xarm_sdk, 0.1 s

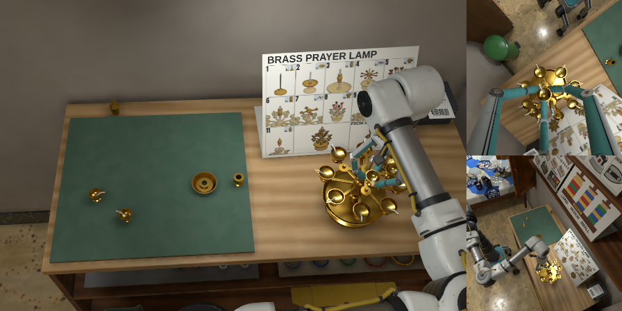R 427 -601 240, 0 0 -100, 92 40 0, 27, tips 0 -21 199, 17 9 198, -17 9 199. Base. Camera -124 -221 1183, 55 -6 -83, -7 -100 3
arm.set_servo_cartesian([427.1, -601.4, 239.7, -179.9, 0.2, 113.4])
arm.set_gripper_position(133)
arm.move_thumb(0.0, -21.1, 198.7)
arm.move_index(17.1, 9.5, 198.5)
arm.move_middle(-17.3, 9.4, 198.5)
base.move(0.0, 0.0, 0.0)

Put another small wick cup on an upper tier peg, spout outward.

arm.set_servo_cartesian([427.5, -602.1, 227.1, -179.9, 0.2, 113.4])
arm.set_gripper_position(61)
arm.move_thumb(0.0, -14.6, 196.9)
arm.move_index(10.3, 4.5, 196.6)
arm.move_middle(-10.4, 4.5, 196.6)
base.move(0.0, -0.2, 0.0)
